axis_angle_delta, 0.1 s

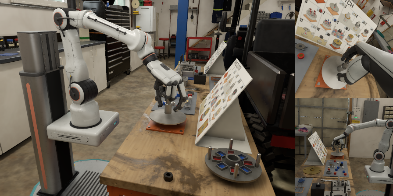R 523 -96 86, 1 -1 -100, 96 -27 1, 57, tips 21 27 176, 33 105 178, 9 105 178, -14 58 90, -31 56 82. Base. Camera 647 -954 419, -23 91 -33, 97 25 1

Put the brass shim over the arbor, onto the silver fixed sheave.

position: 0.1 0.0 1.4; gripper: 5.7; thumb: 0.0 0.0 0.0; index: 0.0 -0.1 0.0; middle: 0.0 0.0 0.0; ring: 0.0 0.0 0.3; little: 0.1 0.0 0.2
base: 0.0 0.0 0.0
